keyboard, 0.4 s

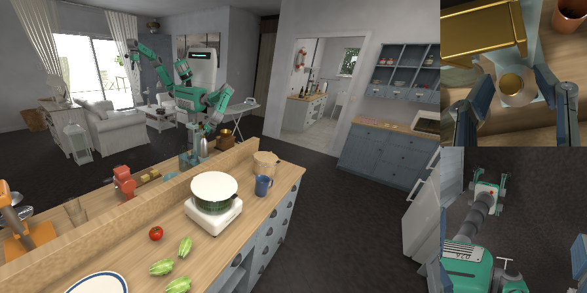R -754 132 1799, 0 100 0, -76 0 65, 116. L -104 538 1295, -44 81 39, 66 0 75, 45. Base. Camera 804, 2 44 90, 100 -3 0

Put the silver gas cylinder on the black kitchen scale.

L> d1 s4 x40
